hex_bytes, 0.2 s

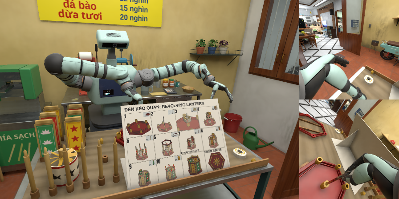R -48 346 812, 6 100 -4, 74 -7 -67, 0, tips 13 32 105, 13 48 105, 5 38 53. L 380 285 858, -9 71 -70, -99 -1 12, 81, tips 13 10 103, 18 -89 104, 3 -90 105. Base. Camera 510, 1 33 94, 100 -3 0

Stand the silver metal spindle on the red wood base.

8067F8826800800800FE9800800800800800800800800800800800800800800800000800800800800800800800800800800800800
